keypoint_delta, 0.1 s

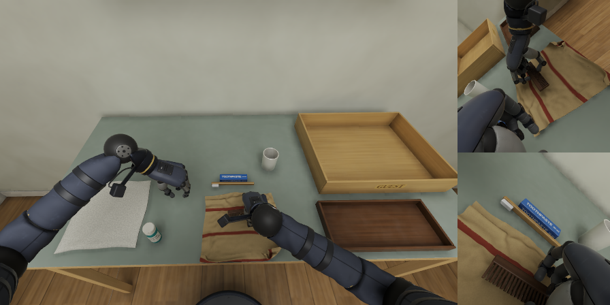R 65 649 289, 0 100 0, -9 0 100, 16, tips 17 25 107, 18 67 108, 6 45 64, -10 41 57, -22 41 52. L -158 548 305, 0 100 0, -100 0 1, 12, tips 15 -27 124, 15 -66 126, 6 -43 75, -10 -40 66, -21 -39 60. Base. Head 0 49. Camera 673, 0 75 66, 100 0 0

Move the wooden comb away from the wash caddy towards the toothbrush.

R488508498498500515502500485t500503499i501495498m500500500r500500500l501499501 L500500500496500500505500500t500501500i500499500m500500500r500500500l500500500 B500500500
